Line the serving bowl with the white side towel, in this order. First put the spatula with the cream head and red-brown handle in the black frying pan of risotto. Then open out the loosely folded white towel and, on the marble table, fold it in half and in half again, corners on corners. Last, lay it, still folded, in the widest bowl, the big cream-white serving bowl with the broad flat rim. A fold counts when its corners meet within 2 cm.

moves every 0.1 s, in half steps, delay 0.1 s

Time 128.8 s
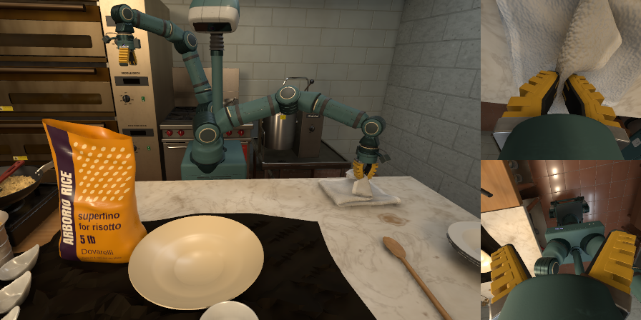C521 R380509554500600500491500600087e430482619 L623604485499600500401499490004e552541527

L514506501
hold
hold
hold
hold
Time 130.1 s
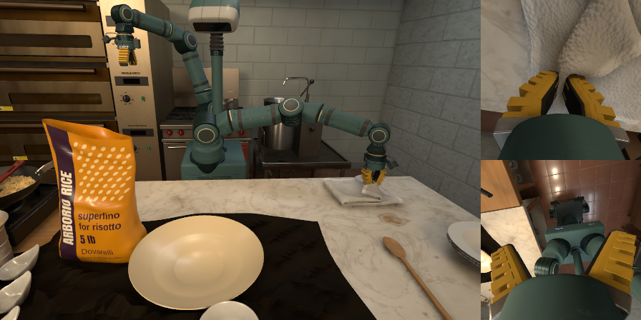C521 R380509554500600500491500600087e430482619 L633611486506600498401505489004e554551522

hold
L502504501
hold
hold
L500496500500500500536
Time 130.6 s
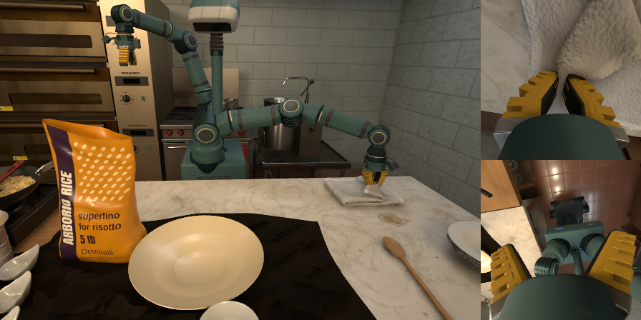C521 R380509554500600500491500600087e430482619 L633612486507600499401507489004e554551522

L500494500
L500496500
hold
hold
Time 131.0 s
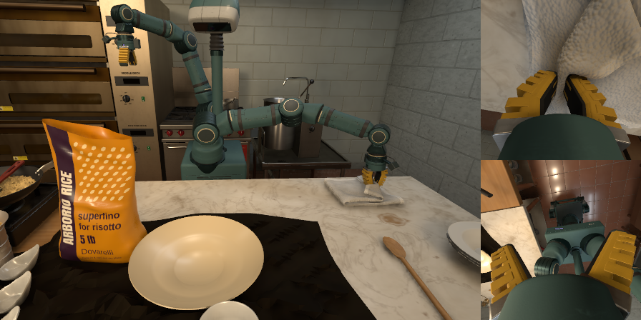C521 R380509554500600500491500600087e430482619 L633611486507600499401507489028e554550523

L502500501
L506498502499500497500
L511498500498500493500
L519496501496500488500
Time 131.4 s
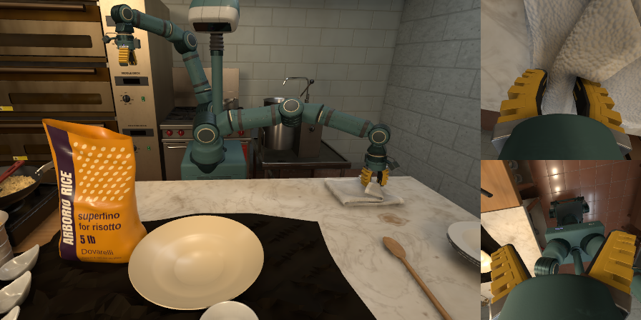C521 R380509554500600500491500600087e430482619 L635611486510600498401509489038e554550523

L527494502495502485500
L533490504494502483500
L533488502495500481500
L531482503497500481500
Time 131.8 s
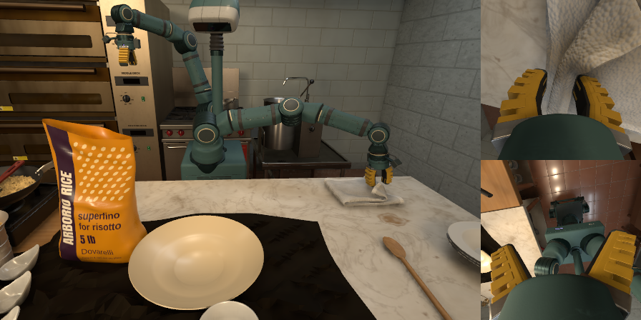C521 R380509554500600500491500600087e430482619 L640609487520598495402519490038e554550524

L525474503496500483500
L511464504
L495456507501500503500
L477458508504500512500
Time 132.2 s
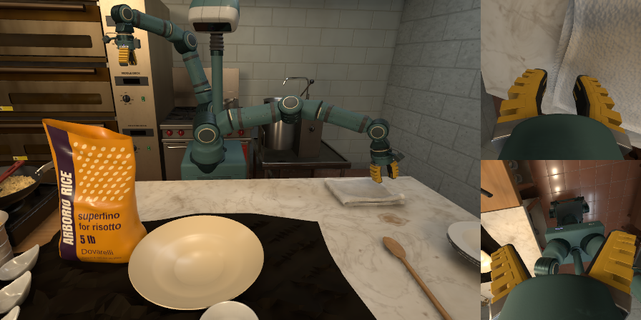C521 R380509554500600500491500600087e430482619 L644601488528596493404527489038e553546526

L464464510505500519500
L453472510505500526500
L449482510506500528500
L458490507506500524500
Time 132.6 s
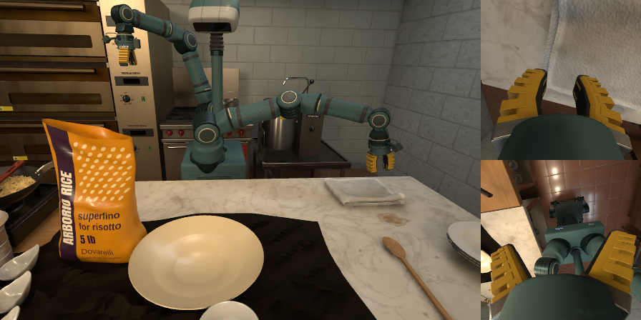C521 R380509554500600500491500600087e430482619 L634595490511599497401511490038e552542526

L471492504504500517500
L485496500
L496498500501500503500
hold
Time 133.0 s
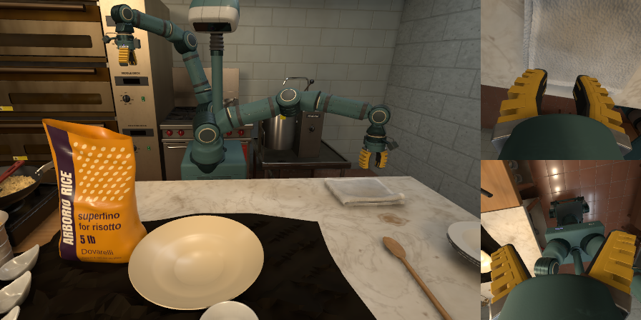C521 R380509554500600500491500600087e430482619 L630594490504600499401504490038e552541526

L500502500
L500502500500498500493
L502502501500494500500
L504502500498490499500
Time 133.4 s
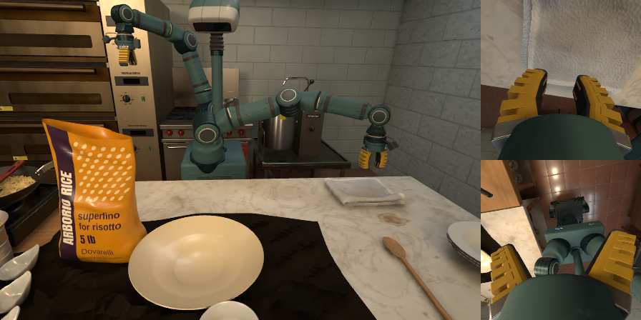C521 R380509554500600500491500600087e430482619 L630594490504600499401504488034e552541526

L508504497497480497500
L510506497496472494500
L510506497494468493500
L511506498493466495500
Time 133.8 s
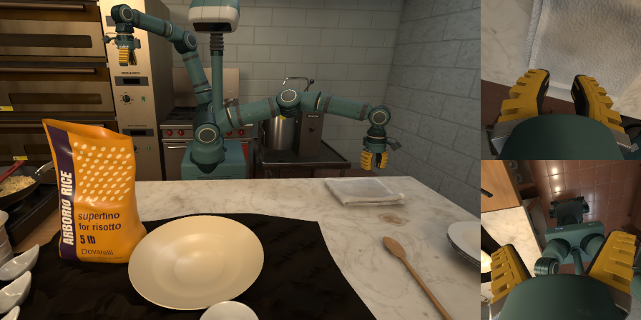C521 R380509554500600500491500600087e430482619 L632595490507600497404506472032e552541526

L513508499493466495500
L513508499494466493500
L511506498494466493500
L511506498494466493500
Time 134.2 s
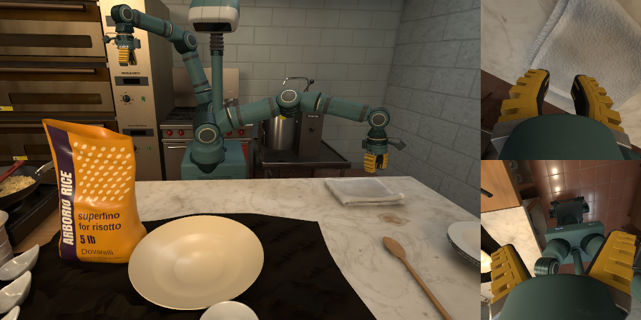C521 R380509554500600500491500600087e430482619 L635597489513599495417508445032e552541527

L511508498494464493500
L512508496494466493500
L511506498493466495500
L511508498493464495500
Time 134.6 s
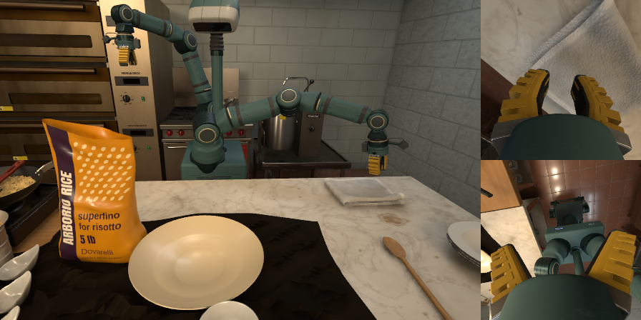C521 R380509554500600500491500600087e430482619 L638598489519598494435508424032e552541526

L511508498494466493500
L512508496494466493500
L513506499494466493500
L513506499494466493500
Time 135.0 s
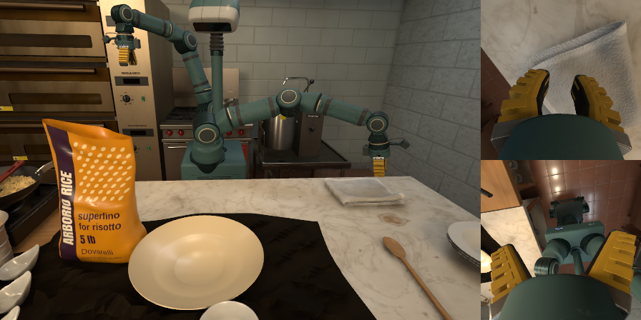C521 R380509554500600500491500600087e430482619 L640600488524597495455507411032e552541525

L511506498494466493500
L511506498493464495500
L511506498495466496500
L512508496496466494500
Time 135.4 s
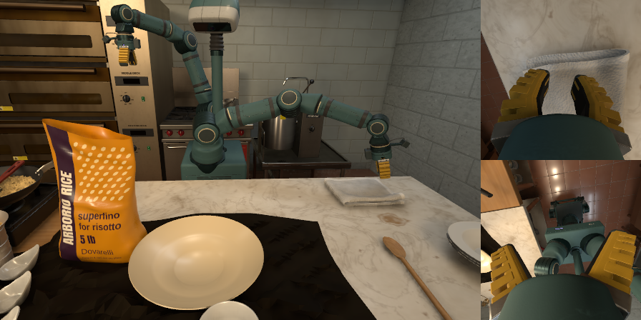C521 R380509554500600500491500600087e430482619 L643601488529596498480504402032e552542522

L511506498494466493500
L510506497494470493500
L509504499497478497500
L504502500499486497500
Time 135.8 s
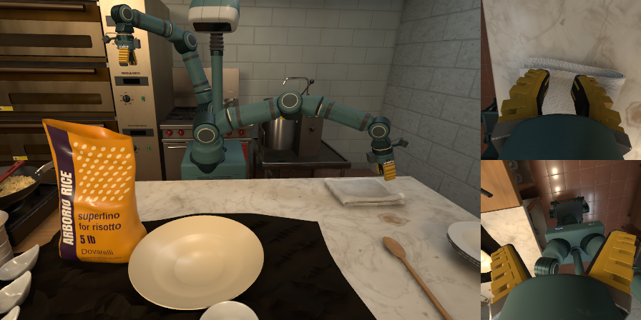C521 R380509554500600500491500600087e430482619 L645603488533594502504501400032e552544519

L503502499
L500500500500498500500
hold
hold
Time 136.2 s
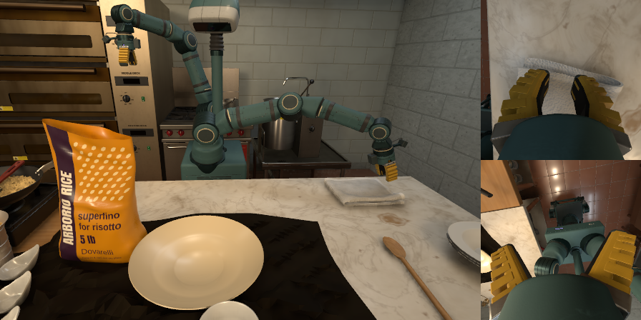C521 R380509554500600500491500600087e430482619 L646603488533594503509500400032e552544518

L506514500499500497500
L511528500500500496500
L513540501500502496500
L513544501500502494500
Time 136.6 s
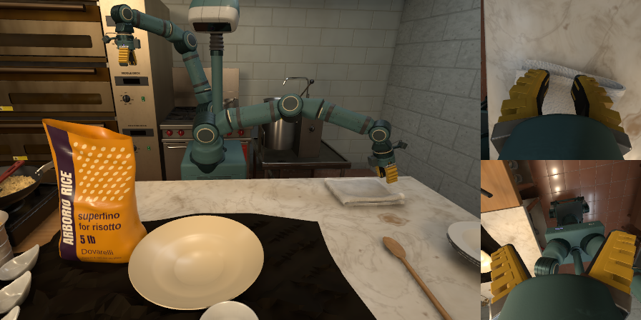C521 R380509554500600500491500600087e430482619 L647608488536593503509500400032e553548518

L508540501
L502530501
L500520500
L500516500500500500490
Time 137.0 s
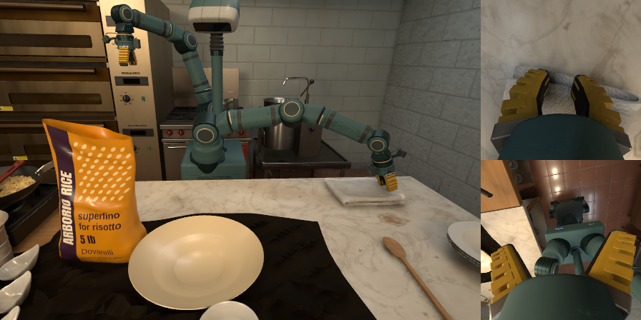C521 R380509554500600500491500600087e430482619 L648614488538593503508500400032e554551518

L500512500
L498512499500500500490
hold
L497512501
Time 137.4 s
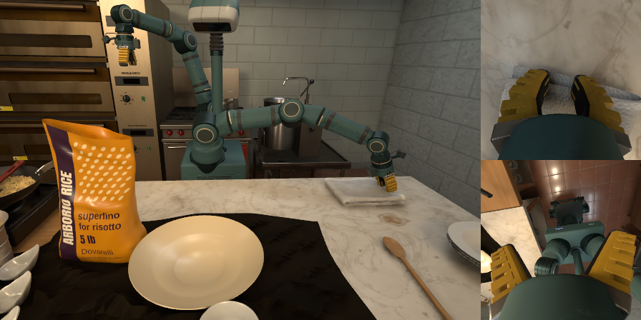C521 R380509554500600500491500600087e430482619 L648615488538592503508499400025e554550518

L496514500501500503490
L496514499501500503490
L496514499501500503490
hold
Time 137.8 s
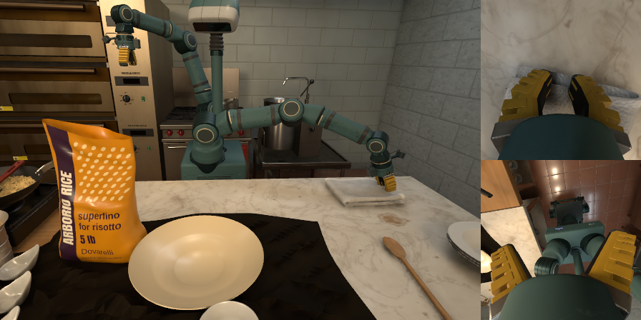C521 R380509554500600500491500600087e430482619 L648615488538593503508500400018e554550518

L498514499500500500491
L499514497500500500492
hold
hold
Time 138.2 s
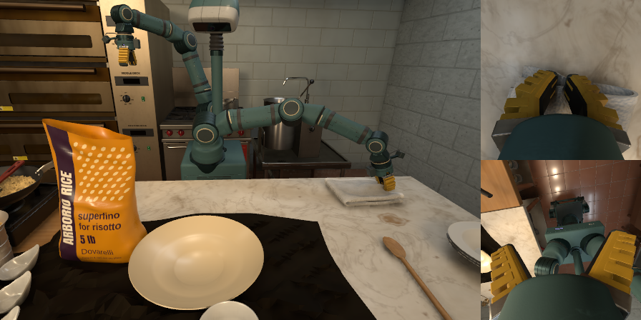C521 R380509554500600500491500600087e430482619 L648615488538592503509500400011e554550518

L498508499
L496500499
L494488498499500502495
L492476499500500500495
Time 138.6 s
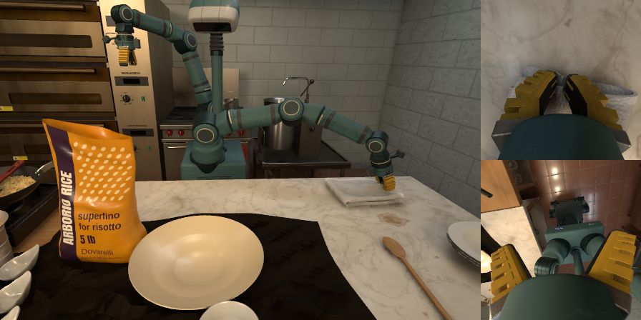C521 R380509554500600500491500600087e430482619 L647614488538593503508500400011e553548519

L489464500500500500495
L485456500
L479458498
L477460498
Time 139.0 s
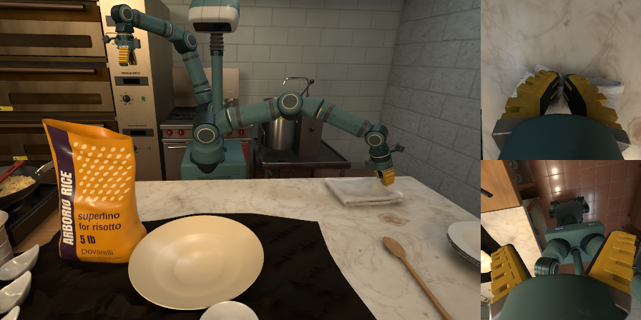C521 R380509554500600500491500600087e430482619 L644605488538593503509500400007e551540521

L481470499
L489480500
L496490500500500500490
L498496499
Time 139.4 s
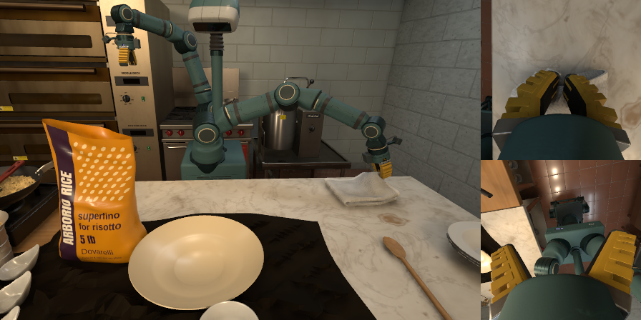C521 R380509554500600500491500600087e430482619 L641600487538593503509500400004e549534522

hold
L500500500
L500500500
L494494500
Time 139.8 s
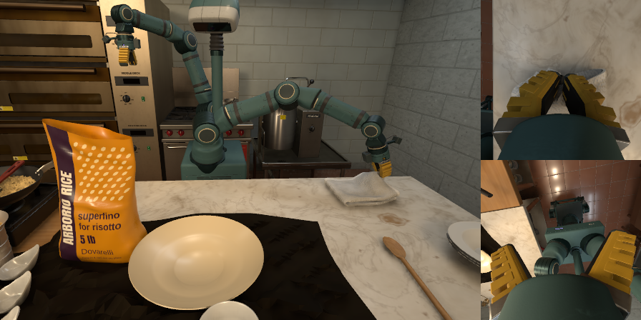C521 R380509554500600500491500600087e430482619 L641600487538593503509500400004e549534522

L485484500
L472470500502500501500
L462462498
L457458496
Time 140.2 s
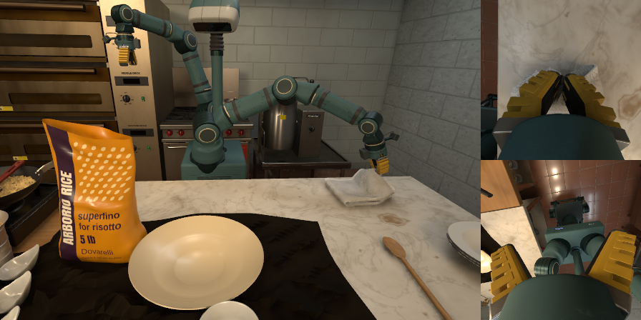C521 R380509554500600500491500600087e430482619 L635594487538593504509500400004e545526524

L456460498499500502500
L456462498
L456466498
L464474499
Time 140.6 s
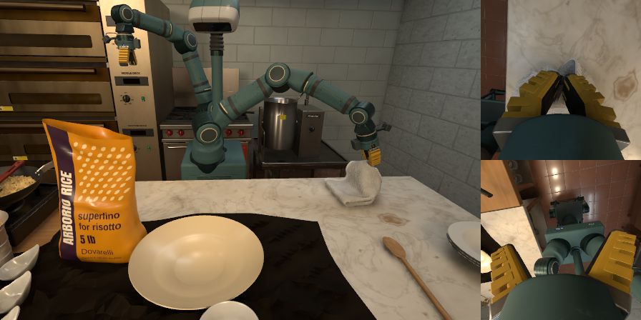C521 R380509554500600500491500600087e430482619 L624585486537593503509500400004e538514525

L477484499
L490492498
hold
hold
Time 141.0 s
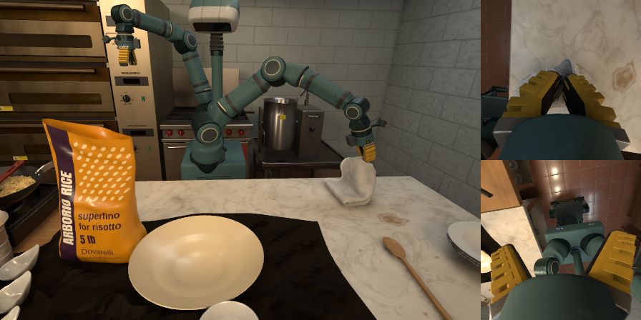C521 R380509554500600500491500600087e430482619 L622584486537593503508500400004e535511526

hold
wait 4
L510506502
L521514502
L535526503
